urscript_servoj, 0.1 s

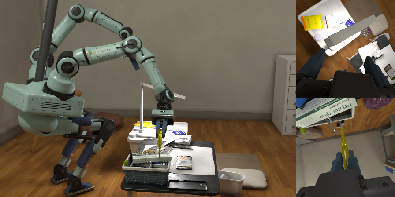R joints 23 49 -40 86 -54 45 -41, 107 -675 464, -63 -60 -49, 69 -72 0, 15. L joints -51 33 -16 88 -36 41 55, 443 -87 655, 40 -11 -91, -2 -99 11, 94. Torso joints 6. Camera -751 -1735 914, 59 78 -21, 80 -60 -1
servoj([0.3946, 0.8603, -0.7035, 1.4952, -0.9342, 0.7924, -0.7152]) # right
rq_move(213) # right
servoj([-0.8824, 0.5768, -0.2853, 1.5411, -0.6201, 0.7071, 0.9537]) # left
rq_move(1) # left
set_torso([0.006])

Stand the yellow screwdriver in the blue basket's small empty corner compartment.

servoj([0.4607, 0.9787, -0.6818, 1.4055, -0.9206, 0.7566, -0.6864]) # right
rq_move(255) # right
rq_move(0) # left
